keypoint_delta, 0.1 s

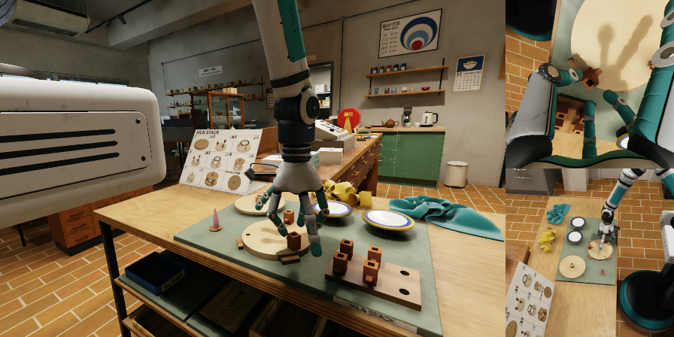R 86 240 471, 0 100 0, 91 0 41, 45, tips 0 -30 147, 112 -37 129, 18 24 146, -18 24 146, -112 -36 129. Base. Camera 325, -1 22 98, 100 4 0

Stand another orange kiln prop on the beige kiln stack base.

R508485490493499507508499494t500500500i500500500m500500500r500500500l500500500 B500500500
